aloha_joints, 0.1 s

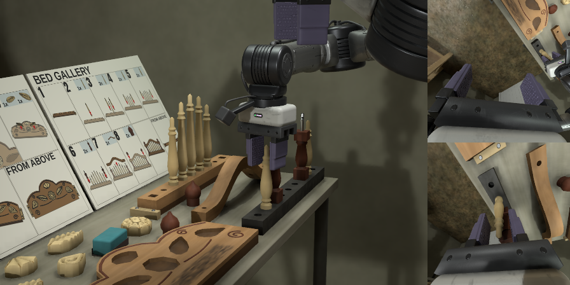R joints 68 71 -74 123 81 -90 12, 411 -345 119, 0 0 -100, 64 -77 0, 38. L joints 96 2 -65 89 96 -115 90, 442 -77 364, 0 0 -100, 0 -100 0, 94. Torso joints 340. Base. Camera 729 793 419, -18 -96 -22, -98 19 -1
[1.668, 0.030, -1.137, 1.560, 1.673, -2.006, 1.574, 1.00, 1.183, 1.239, -1.289, 2.147, 1.420, -1.565, 0.203, 0.40, 0.340, 0.000, 0.000, 0.000]

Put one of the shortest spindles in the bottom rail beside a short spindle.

[1.668, 0.030, -1.137, 1.560, 1.673, -2.006, 1.575, 1.00, 1.183, 1.239, -1.289, 2.148, 1.420, -1.565, 0.203, 0.02, 0.340, 0.000, 0.000, 0.000]
